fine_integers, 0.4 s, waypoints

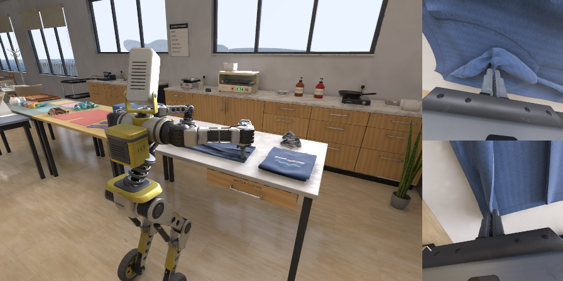R 475 -374 854, 0 0 -100, 100 0 0, 3. L 556 133 869, -29 0 -96, 0 -100 0, 4. Base. Camera -684 -803 1448, 81 46 -37, 50 -87 1
47466,-37356,85389,-22245,-22160,-40,350,55640,13264,86926,31075,-73,-4598,391,0,0,0

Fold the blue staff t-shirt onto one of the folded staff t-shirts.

47464,-37371,85403,-22192,-22247,-16,1850,55644,13278,86950,31128,-41,-4523,1891,51,-1,0
